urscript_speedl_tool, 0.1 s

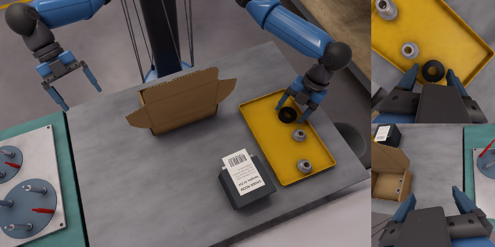R -322 554 339, 38 76 -52, -81 0 -58, 94. L 324 694 347, -20 95 -24, -77 0 64, 72. Base. Camera 724, -4 91 41, 100 4 0

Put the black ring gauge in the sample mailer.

speedl(in_tool([0.000, 0.000, 0.000, 0.00, 0.00, 0.00]), a=5) # right
rq_move(0) # right
speedl(in_tool([0.000, 0.000, 0.000, 0.00, 0.00, 0.00]), a=5) # left
rq_move(60) # left
set_base([0.000, 0.000, 0.00])
